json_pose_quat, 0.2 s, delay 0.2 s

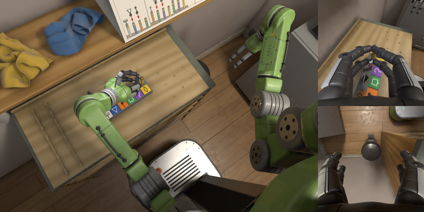R 389 -471 75, 0 0 -100, 0 100 0, 126, tips 18 -74 147, 18 74 147, -18 74 147, -18 -74 147. L 535 41 151, 28 -77 -57, -94 -34 0, 0, tips 18 6 145, 18 -5 145, -18 -12 147, -18 12 146. Base. Camera 252 188 894, 18 -21 -96, -56 -82 8
{"right": {"position": [0.389, -0.471, 0.075], "rotation": [0.001, 0.000, -1.000, 0.000], "gripper": 0.126, "thumb": [0.018, -0.074, 0.147], "index": [0.018, 0.074, 0.147], "middle": [-0.018, 0.074, 0.147], "ring": [-0.018, -0.074, 0.147]}, "left": {"position": [0.535, 0.041, 0.151], "rotation": [0.267, 0.724, -0.510, 0.380], "gripper": 0.000, "thumb": [0.018, 0.006, 0.145], "index": [0.018, -0.005, 0.145], "middle": [-0.018, -0.012, 0.147], "ring": [-0.018, 0.012, 0.146]}, "base": [0.000, 0.000, 0.000]}

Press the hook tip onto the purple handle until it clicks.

{"left": {"position": [0.535, 0.041, 0.140], "rotation": [0.267, 0.725, -0.510, 0.379], "thumb": [0.018, -0.006, 0.139], "index": [0.018, 0.013, 0.135], "middle": [-0.018, 0.009, 0.136], "ring": [-0.018, -0.009, 0.136]}}
